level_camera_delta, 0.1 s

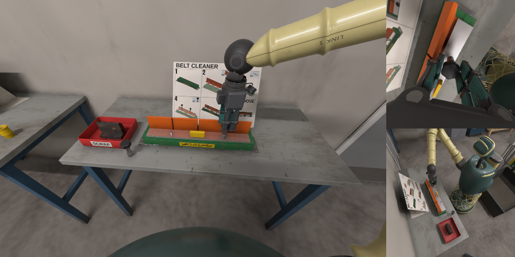R 128 344 416, 0 100 0, 7 0 -100, 37. Camera 1285, 0 67 75, 100 0 0

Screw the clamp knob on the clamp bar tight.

R500499500500505500464
